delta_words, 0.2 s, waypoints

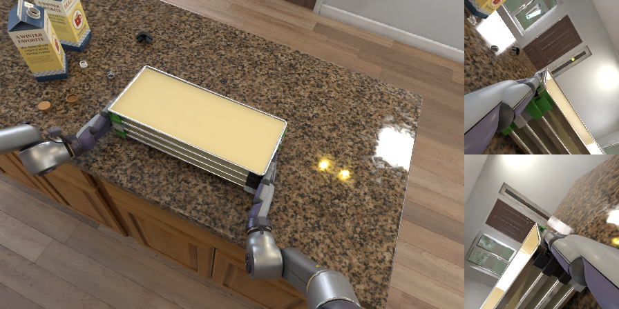R 80 747 418, -65 -1 76, 75 16 64, 33, tips 58 116 82, 34 160 105, 5 170 111, -23 163 102. L -219 747 545, 100 0 1, 1 -14 -99, 34, tips 59 -115 82, 34 -160 105, 5 -170 110, -23 -163 103. Camera 1743, 7 85 53, 100 -8 0

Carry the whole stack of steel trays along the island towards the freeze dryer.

R left 19 up 17 away 2 tipaway 5 ccw 6 tipright 4 close 15t497500502i500500500m499491510r504468527 L right 21 up 17 near 12 tipaway 6 cw 6 tipright 1 close 3t501500501i500500500m499509509r504530526
